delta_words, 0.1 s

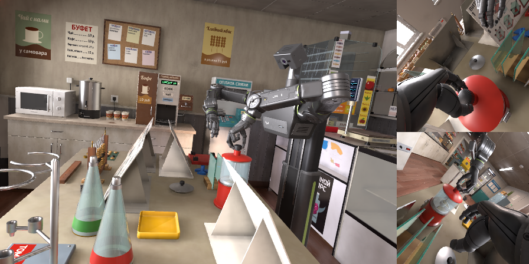R 104 237 1337, -1 96 -26, 15 -26 -95, 44, tips 13 10 104, 20 67 105, 5 68 105, -8 34 56, -18 33 50. L 198 236 1126, 21 98 -3, 97 -21 -13, 27, tips 12 -18 105, 20 -58 105, 5 -58 105, -8 -34 48, -18 -34 44. Base. Camera 508, 2 17 99, 99 -11 0

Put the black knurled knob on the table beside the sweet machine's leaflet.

R right 0 close 1t500500500m500500500r500500500l500500500 L left 1 near 1 ccw 34 close 15t503480494i499509498m500509497r500499499l500499499
